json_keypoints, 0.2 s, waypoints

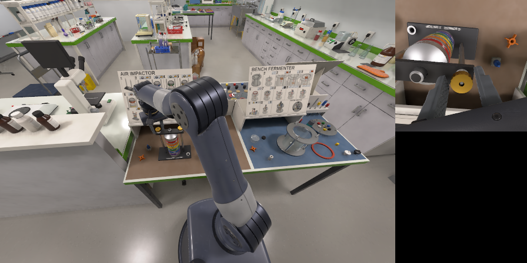R 494 301 240, 0 0 -100, -36 93 0, 37. Base. Head -6 49. Camera 19 146 751, 65 -7 -75, -11 -99 0
{"arm": {"points": [494.4, 301.6, 360.5, 504.5, 274.3, 240.6, 484.0, 327.9, 240.4]}, "base": [0.0, 0.0, 0.000], "head": [-0.106, 0.855]}

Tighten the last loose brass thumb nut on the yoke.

{"arm": {"points": [495.0, 300.0, 360.6, 501.6, 282.5, 240.6, 488.1, 318.0, 240.7]}, "base": [0.0, 0.1, 0.000]}
